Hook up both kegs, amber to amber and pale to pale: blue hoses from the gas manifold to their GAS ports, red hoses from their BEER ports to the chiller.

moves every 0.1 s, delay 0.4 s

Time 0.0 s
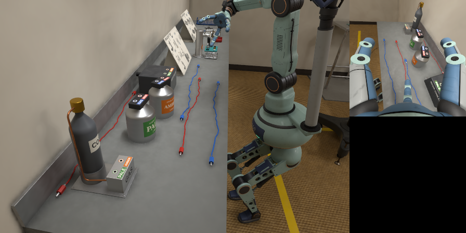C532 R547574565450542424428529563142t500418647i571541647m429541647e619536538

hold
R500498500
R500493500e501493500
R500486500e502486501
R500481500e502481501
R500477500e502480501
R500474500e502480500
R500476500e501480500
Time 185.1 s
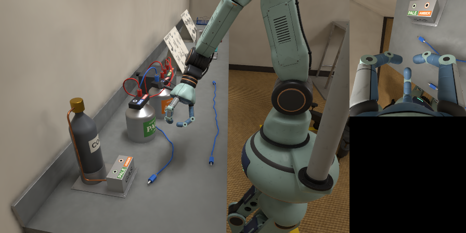C532 R493627429462574444537568564026t500479633i518510633m482510632e555506444

R487539492501499497500
R492526493
R496517494500501499500
R497511496
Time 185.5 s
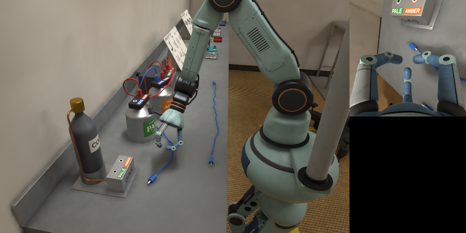C532 R484651426465575444538566564026t500479633i518510633m482510632e531523450

R499508497500500500500
R499504498
R499503499
hold
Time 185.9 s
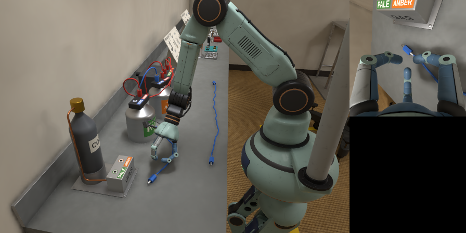C532 R482659424466575444540566564026t500479633i518510633m482510632e525529450

hold
hold
R499509495t500502499i497499498m502499499
R497518490500499500500t500505497i493496496m507497496
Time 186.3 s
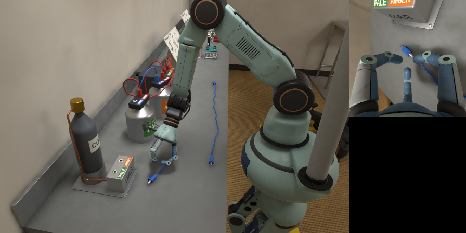C532 R481661423466575444539566564026t500479633i518510633m482510632e523531450

R495523488501498500500t500503499i496498498m503499498
R495523489t500505497i493496496m507496496
R497519492t500500501i500500501m500500501
R498513495t500498502i503502503m498501503
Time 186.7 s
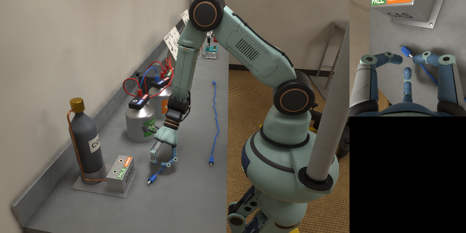C532 R481664421466575444539566564024t500480632i517510632m483510632e522533450

R497506495
R496504493i498500503m501500503
R495505491m502500502
R496505492i497499501m499502501
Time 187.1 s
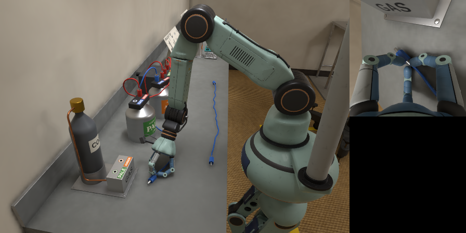C532 R479673417467576444538565565014t500483630i512507630m487507630e515541447

R497506495t500502499i498500498m502501499
R498507497t500504499i496500497m504500498
hold
R498507497
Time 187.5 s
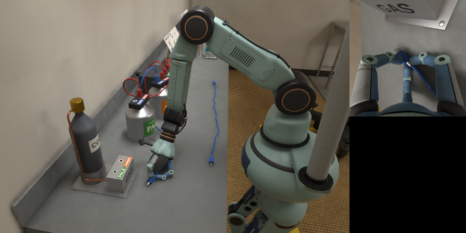C532 R478673415467576444538565566016t500481632i513505633m487505632e515541446

R498503497
R498499497
R498494498
R499489499i496498497m503499499
R500484500t500503499i495498497m504498498
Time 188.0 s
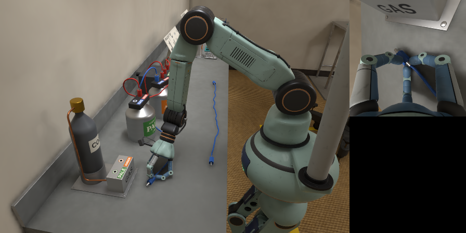C532 R477673415467576444538565566015t500481632i513505632m488505630e515541445

R500480500t500503499i495497497m505498498
R500478500t500504498i494497496m506498497
R500477500i493497496m507497497
R500479500i492497495m507497496
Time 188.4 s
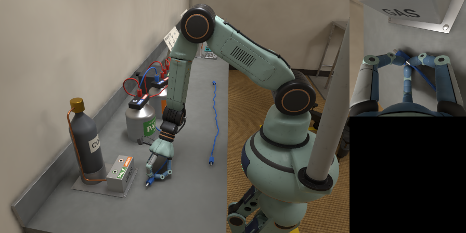C532 R477671414467576444538565566011t500484631i511506632m489506631e516539444

R500483500t500503499i492497495m507497495
R500489500t500504499i491497495m508496495
R500494500499499500500i490497494m509496494
R500496500t500504499i490497494m510495494
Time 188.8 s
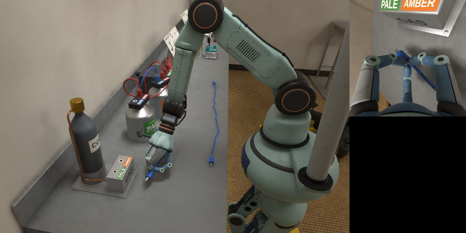C532 R477660414467576444538565566006t500488629i510503631m490505631e523530443

Rm510496494
Rt500500501i494499498m506498497
Rt500499502i496501499m504499498
hold
